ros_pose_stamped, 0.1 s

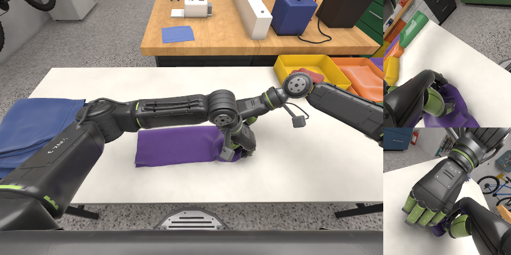R 414 -155 39, 0 13 -99, -1 99 13, 0, tips 15 44 122, 21 58 126, 4 55 125, -12 51 121, -27 53 109. L 332 -138 22, 6 18 -98, 7 98 18, 36, tips 16 -26 123, 21 -75 125, 4 -79 124, -12 -79 122, -28 -80 109. Base. Head 0 55. Camera 94 -2 510, 57 0 -82, 0 -100 0
right_pose: {position: {x: 0.4143, y: -0.1549, z: 0.0390}, orientation: {x: -0.007, y: 0.998, z: 0.065, w: 0.001}}
right_gripper: {position: 0.0000}
right_thumb: {thumb_x: 0.0154, thumb_y: 0.0440, thumb_z: 0.1222}
right_index: {index_x: 0.0212, index_y: 0.0577, index_z: 0.1256}
right_middle: {middle_x: 0.0040, middle_y: 0.0546, middle_z: 0.1246}
right_ring: {ring_x: -0.0122, ring_y: 0.0510, ring_z: 0.1215}
right_little: {little_x: -0.0272, little_y: 0.0532, little_z: 0.1087}
left_pose: {position: {x: 0.3318, y: -0.1377, z: 0.0219}, orientation: {x: 0.037, y: 0.995, z: 0.089, w: 0.028}}
left_gripper: {position: 0.0360}
left_thumb: {thumb_x: 0.0160, thumb_y: -0.0263, thumb_z: 0.1228}
left_index: {index_x: 0.0208, index_y: -0.0754, index_z: 0.1247}
left_middle: {middle_x: 0.0040, middle_y: -0.0791, middle_z: 0.1244}
left_ring: {ring_x: -0.0125, ring_y: -0.0787, ring_z: 0.1217}
left_little: {little_x: -0.0276, little_y: -0.0802, little_z: 0.1089}
base: {forward: 0.0000, left: 0.0000, turn_left: 0.000}
head: {pan: -0.001, tilt: 0.961}

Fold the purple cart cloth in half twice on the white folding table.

right_pose: {position: {x: 0.4145, y: -0.1548, z: 0.0393}, orientation: {x: -0.007, y: 0.998, z: 0.065, w: 0.001}}
right_thumb: {thumb_x: 0.0165, thumb_y: 0.0532, thumb_z: 0.1188}
right_index: {index_x: 0.0204, index_y: 0.0479, index_z: 0.1221}
right_middle: {middle_x: 0.0042, middle_y: 0.0521, middle_z: 0.1236}
right_ring: {ring_x: -0.0122, ring_y: 0.0516, ring_z: 0.1215}
right_little: {little_x: -0.0271, little_y: 0.0532, little_z: 0.1087}
left_pose: {position: {x: 0.3327, y: -0.1393, z: 0.0198}, orientation: {x: 0.054, y: 0.996, z: 0.067, w: 0.030}}
left_gripper: {position: 0.0478}
left_thumb: {thumb_x: 0.0150, thumb_y: -0.0153, thumb_z: 0.1248}
left_index: {index_x: 0.0208, index_y: -0.0782, index_z: 0.1253}
left_middle: {middle_x: 0.0040, middle_y: -0.0786, middle_z: 0.1250}
left_ring: {ring_x: -0.0125, ring_y: -0.0788, ring_z: 0.1217}
left_little: {little_x: -0.0276, little_y: -0.0805, little_z: 0.1089}
base: {forward: -0.0001, left: 0.0000, turn_left: 0.000}
